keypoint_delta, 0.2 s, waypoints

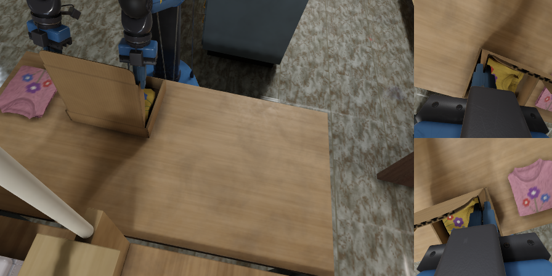R -378 651 587, -11 95 -29, -94 0 35, 6. L -129 651 541, -1 95 -31, -100 -1 2, 2. Base. Camera 901, 8 87 49, 100 -10 0

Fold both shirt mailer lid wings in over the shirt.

R502503508496498495504498491 L501505506496499495505499496 B500500500
